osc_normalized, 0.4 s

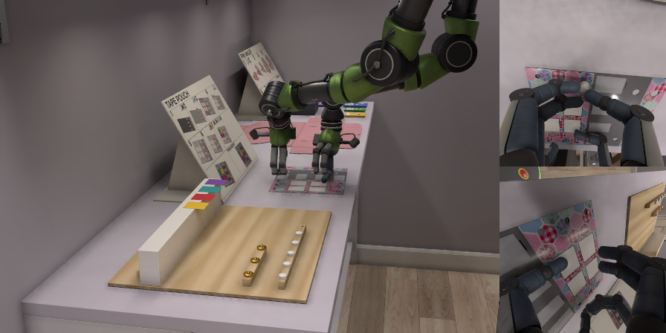R 415 25 24, -3 69 -73, -3 73 69, 40, tips 0 -29 129, 12 28 130, -12 28 131. L 535 24 24, 0 0 -100, 22 -98 0, 2, tips 0 11 130, 12 -11 130, -12 -6 130. Base. Camera -81 1583 562, 40 -87 -29, -91 -41 -3

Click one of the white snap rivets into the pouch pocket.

[0.000, 0.000, 0.000, 0.000, 0.000, 0.000, 0.14, 0.000, -0.003, 0.006, 0.000, 0.000, 0.000, 0.000, 0.000, 0.000, 0.003, 0.004, -0.078, 0.000, 0.000, 0.007, 1.00, 0.000, 0.000, 0.000, 0.000, 0.000, 0.000, 0.000, 0.000, 0.000, 0.000, 0.000, 0.000]
